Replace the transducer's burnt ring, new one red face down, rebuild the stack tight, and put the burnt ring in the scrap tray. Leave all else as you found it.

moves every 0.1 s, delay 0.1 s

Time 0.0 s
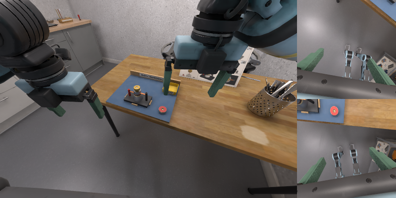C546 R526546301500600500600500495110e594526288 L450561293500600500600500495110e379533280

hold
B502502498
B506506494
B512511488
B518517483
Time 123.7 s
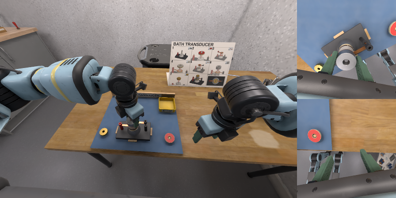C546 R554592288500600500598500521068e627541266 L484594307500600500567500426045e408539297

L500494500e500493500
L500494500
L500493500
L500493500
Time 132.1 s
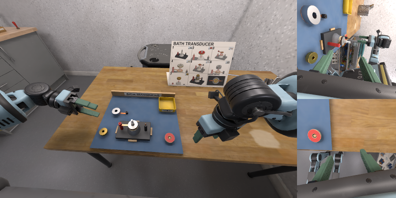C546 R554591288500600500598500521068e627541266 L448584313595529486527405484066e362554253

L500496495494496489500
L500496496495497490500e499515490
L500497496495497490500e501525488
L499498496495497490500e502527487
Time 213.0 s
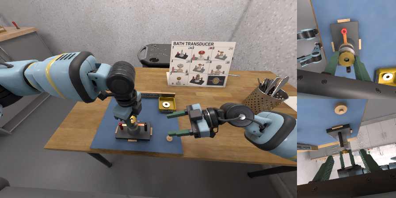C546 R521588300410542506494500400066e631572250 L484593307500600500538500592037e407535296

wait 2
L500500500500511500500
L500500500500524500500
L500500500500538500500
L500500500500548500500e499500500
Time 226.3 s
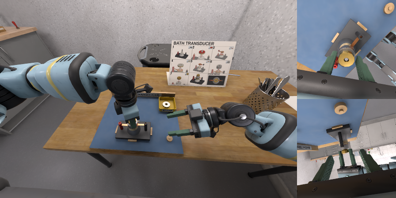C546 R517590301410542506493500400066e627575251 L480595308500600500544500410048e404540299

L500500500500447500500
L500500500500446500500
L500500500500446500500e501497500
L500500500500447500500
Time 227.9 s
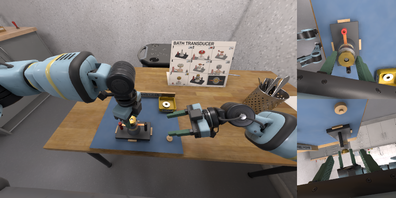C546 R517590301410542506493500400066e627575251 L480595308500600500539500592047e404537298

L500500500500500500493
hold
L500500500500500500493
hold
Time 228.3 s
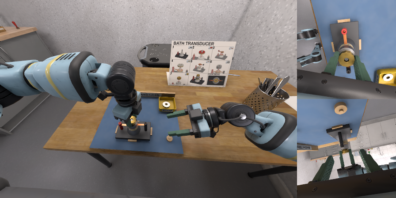C546 R517590301410542506493500400066e627575251 L480595308500600500538500592037e404537298

hold
L500500500500500500504
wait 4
L500500500500507500500
L500500500500515500500
L500500500500524500500
L500500500500530500500
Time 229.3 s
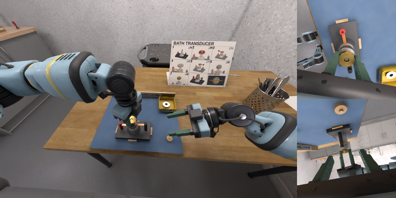C546 R517590301410542506493500400066e627575251 L480595308500600500548500588037e404538298

L500500500500532500500e500499500
L500500500500533500500
L500500500500533500500
L500500500500533500500
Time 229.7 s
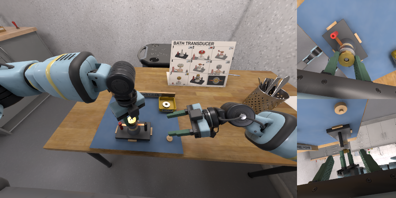C546 R517590301410542506493500400066e627575251 L480595308500600500583500556037e404538298

L500500500500533500500
L500500500500533500500e500499500
L500500500500533500500
L500500500500533500500
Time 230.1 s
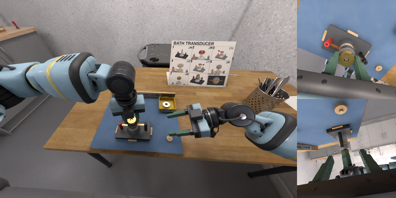C546 R517590301410542506493500400066e627575251 L480595308500600500600500510037e404539298

L500500500500533500500
L500500500500533500500
L500500500500533500500e500499500
L500500500500533500500
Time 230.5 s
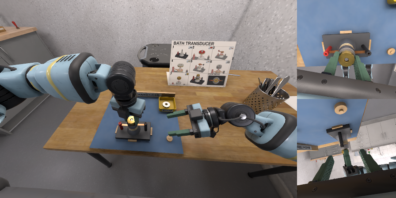C546 R517590301410542506493500400066e627575251 L480595308500600500590500455037e404540298

L500500500500533500500
L500500500500533500500
L500500500500533500500
L500500500500533500500e500498500
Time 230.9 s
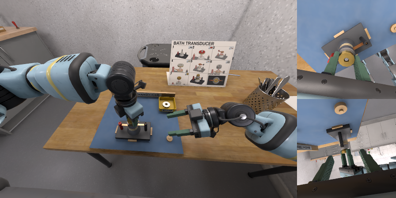C546 R517590301410542506493500400066e627575251 L480595308500600500562500422037e404540298

L500500500500533500500
L500500500500533500500
L500500500500533500500
L500500500500533500500
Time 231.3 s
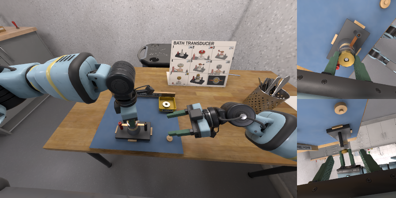C546 R517590301410542506493500400066e627574251 L480595308500600500517500401037e404540298

L500500500500533500500e501498500
L500500500500532500500
L500500500500533500500
L500500500500533500500
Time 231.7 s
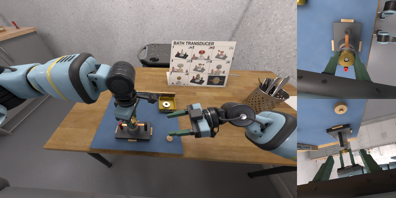C546 R517590301410543506493500400066e627575251 L480595308500600500468500405037e404540298

L500500500500533500500
L500500500500533500500
L500500500500533500500e500498500
L500501500500533500500
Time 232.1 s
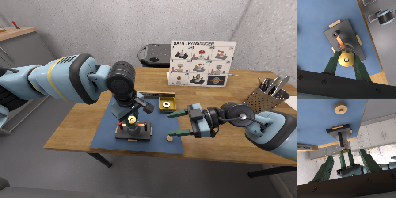C546 R517590301410542506493500400066e627575251 L480595308500600500427500432037e404542299

L500501500500533500500
L500501500500533500500
L500501500500533500500
L500501500500533500500e500499500
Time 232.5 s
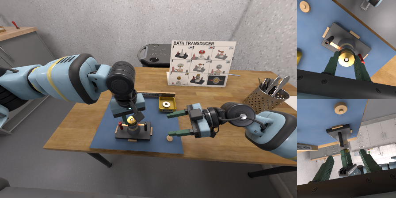C546 R517590301410542506493500400066e627575251 L480595309500600500403500475037e404542299

L500501500500534500500
L500501500500534500500
L500501500500534500500
L500500500500499500500
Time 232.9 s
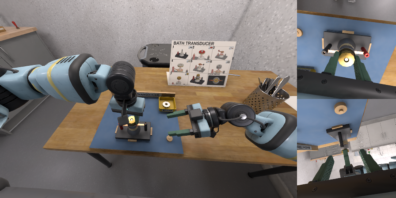C546 R517590301410542506493500400066e627575251 L480595309500600500403500524037e403542299

L500500500500485500504
hold
L500500500500499500504
hold
L500500500500499500490
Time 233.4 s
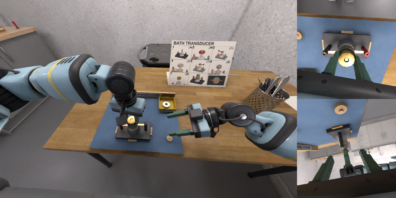C546 R517590301410542506493500400066e627575251 L480595309500600500403500524037e404543299

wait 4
L500500500500500500500
L500500500500502500500
L500500500500503500500
L500500500500504500500
L500500500500505500500
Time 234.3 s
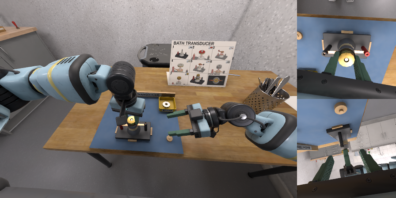C546 R517590301410542506493500400066e627575251 L480595309500600500403500525036e404543299

hold
L500500500500503500500
L500500500500503500500
L500500500500503500500
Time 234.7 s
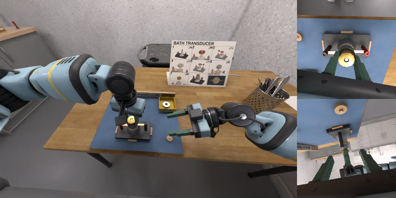C546 R517590301410542506493500400066e627575251 L480595309500600500404500527036e404543299

L500500500500503500500
L500500500500503500500
L500500500500503500500
L500500500500503500500
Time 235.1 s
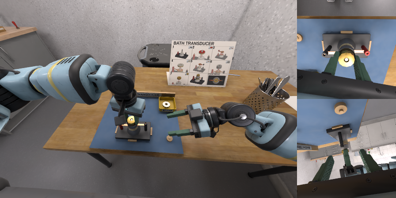C546 R517590301410542506493500400066e627575251 L480595309500600500404500529036e404543299

L500500500500503500500
L500500500500504500500
hold
L500500500500503500500
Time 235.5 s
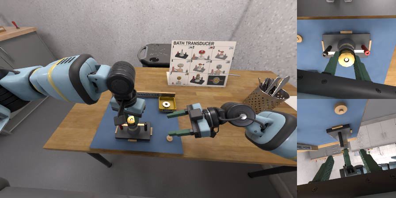C546 R517590301410542506493500400066e627575251 L480595309500600500405500531036e404543299

L500500500500503500500
L500500500500503500500
L500500500500503500500
L500500500500504500500
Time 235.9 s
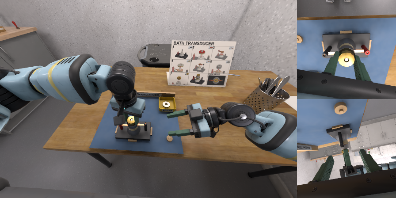C546 R517590301410542506493500400066e627575251 L480595309500600500405500532036e404543299

hold
L500500500500503500500
L500500500500503500500
L500500500500504500500
hold
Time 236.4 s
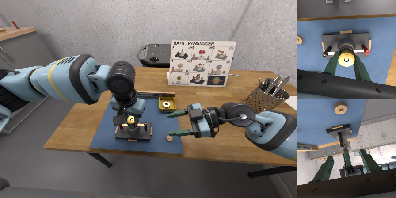C546 R517590301410542506493500400066e627575251 L480595309500600500406500533036e404543299

L500500500500503500500
L500500500500503500500
L500500500500504500500
hold
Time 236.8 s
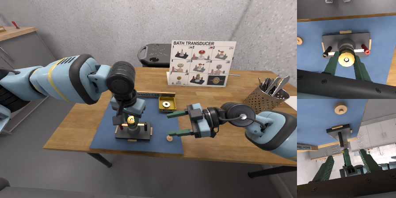C546 R517590301410542506493500400066e627575251 L480595309500600500406500535037e404543299

hold
L500500499500504500500
hold
L500500499500504500500e501495500
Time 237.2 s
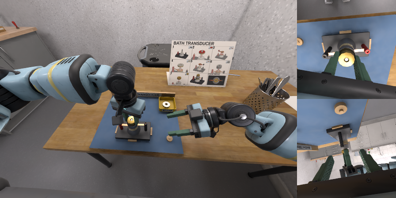C546 R517590301410542506493500400066e627575251 L480595309500600500407500537037e404543299

Le501495500
L500500500500503500500
hold
L500500500500503500500
hold
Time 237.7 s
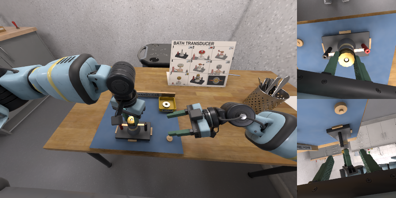C546 R517590301410542506493500400066e627575251 L480596309500600500408500539037e404542299

L500500500500503500500
L500500500500504500500
L500500500500505500500
L500500500500505500500
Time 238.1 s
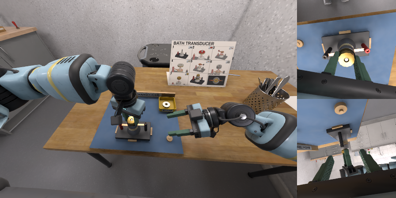C546 R517590301410542506493500400066e627575251 L480596309500600500409500541037e404542299

L500500500500505500500
L500500500500505500500
L500500500500505500500
L500500500500506500500
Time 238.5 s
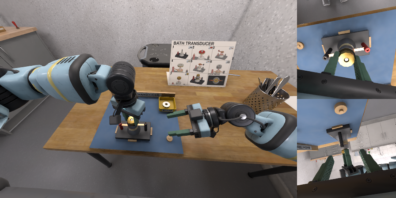C546 R517590301410542506493500400066e627575251 L480596309500600500411500545037e404542299

L500500500500505500500
L500500500500505500500
L500500500500505500500
L500500500500505500500
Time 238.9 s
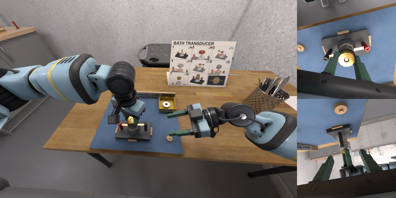C546 R517590301410542506493500400066e627575251 L480596309500600500413500550037e404542299

L500500500500505500500
hold
hold
L500500500500501500523
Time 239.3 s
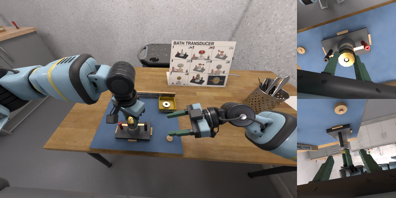C546 R517590301410542506493500400066e627575251 L480596309500600500416500554038e404542299

hold
hold
hold
hold
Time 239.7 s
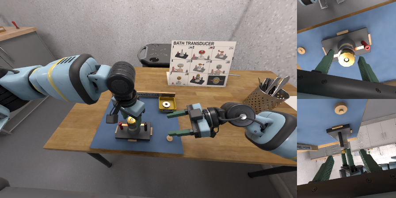C546 R517590301410542506493500400066e627575251 L480596309500600500416500555061e404542299

hold
L500492500500500500504
L500483500500500500513
L499474499
L496469498500500500508
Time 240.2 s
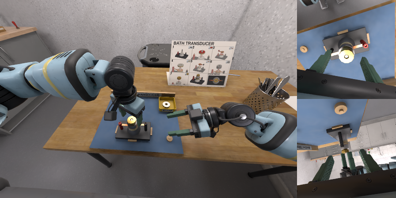C546 R517590301410542506493500400066e627575251 L480591308500600500416500555074e404540298

L487469497
L477475495500500500506
L469483493e472490486
L464489491499500500506e468493482
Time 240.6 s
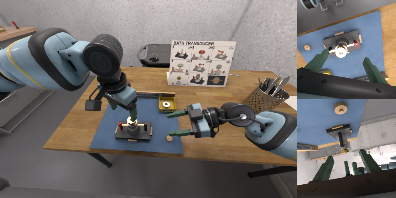C546 R517590301410542506493500400066e627575251 L473579307500600501416500555088e399535296

L463491491
L464491491500500500504
L467493492
L472493493
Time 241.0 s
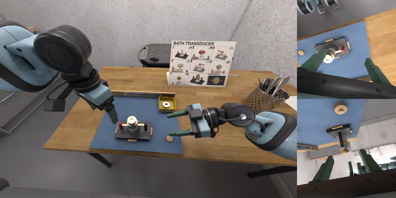C546 R517590301410542506493500400066e627575251 L457575303501600500416500555098e384534287

L479495495
L485497496
L492498498
hold
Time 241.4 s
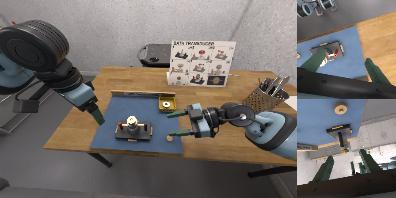C546 R517590301410542506493500400066e627575251 L449573301500600500416500555098e376534280

hold
hold
hold
hold
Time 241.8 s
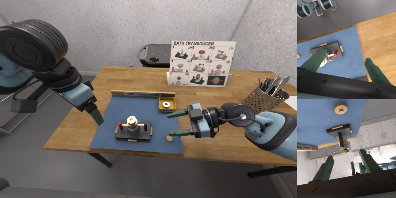C546 R517590301410542506493500400066e627575251 L448573301500600500416500555098e376534280

hold
hold
hold
hold
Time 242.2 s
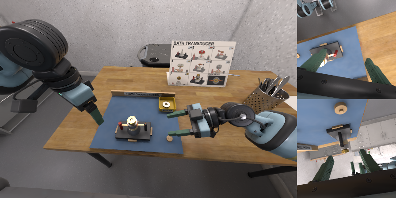C546 R517590301410542506493500400066e627575251 L448573301500600500416500555098e376534280

hold
hold
hold
hold
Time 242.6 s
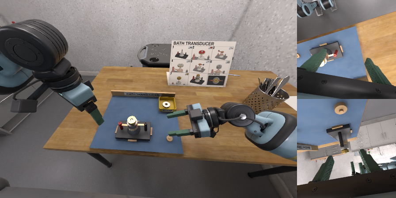C546 R517590301410542506493500400066e627575251 L448573301500600500416500555098e376534280

done
